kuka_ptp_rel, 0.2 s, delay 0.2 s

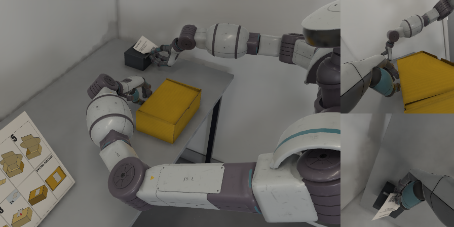R joints 66 59 -46 78 52 -47 -158, 887 -600 884, 97 -9 -21, -21 0 -98, 0, tips 18 55 151, 33 67 153, 7 72 156. L joints 83 7 -65 62 -76 59 131, 745 -254 880, -22 -34 -91, -9 94 -33, 15, tips 20 -54 150, 30 -89 155, 6 -90 155. Torso joints 471. Base. Camera 156 753 1810, 32 -69 -65, -89 -45 4

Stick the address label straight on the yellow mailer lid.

R: GRIP(35.4)
R: SET_thumb({thumb_x 0.5, thumb_y -3.5, thumb_z 0.6})
R: SET_index({index_x -2.2, index_y 8.3, index_z 0.4})
R: SET_middle({middle_x -0.7, middle_y 6.5, middle_z -0.8})
